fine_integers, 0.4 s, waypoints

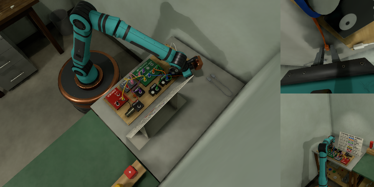R 692 577 8, 19 47 -86, -93 36 -1, 22. Camera 1059 23 1019, -39 18 -90, 55 84 -7
69192,57702,788,-15125,22031,4047,2193

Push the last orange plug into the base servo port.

69254,57654,536,-15137,22040,4055,0
